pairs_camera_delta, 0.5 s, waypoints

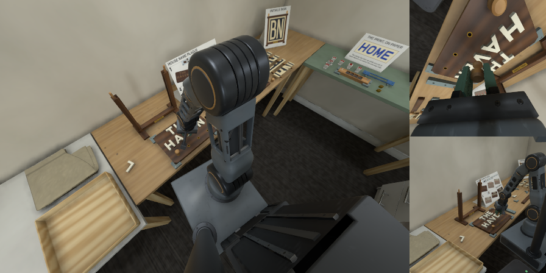R -94 -23 718, -14 30 94, -99 1 -15, 24. Base. Head -31 60. Camera 1497, 0 -50 -87

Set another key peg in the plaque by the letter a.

position x=-2 y=+52 z=+42 rotation rx=-10.8 ry=-1.3 rz=-22.8 grip=-24 | base forward=-1 left=+0 turn_left=+0.0 | head pan=+0.2 tilt=+0.0
